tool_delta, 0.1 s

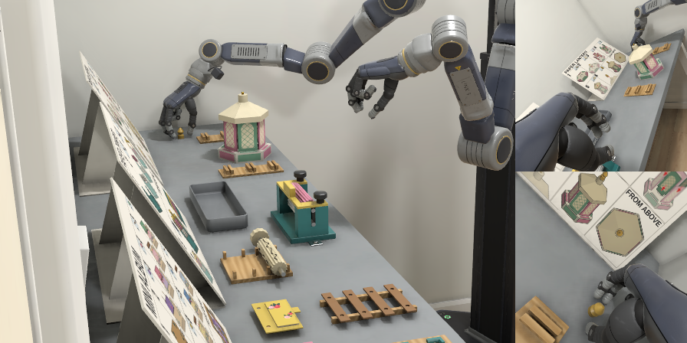R -236 612 2312, 0 100 0, -91 0 -41, 35, tips 15 22 124, 23 72 125, 6 72 125, -10 40 66, -21 39 59. L 208 420 1722, -29 94 18, 81 34 -48, 16, tips 15 -31 125, 23 -63 126, 7 -62 125, -10 -40 66, -21 -39 59. Base. Camera 630, -1 30 95, 100 4 0

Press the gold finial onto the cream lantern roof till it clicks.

R500500499500500500501t500500500i500500500m500500500r499500500l500500500 L500500500500500500501t500500500i500500500m500500500r500500500l500500500 B500500500
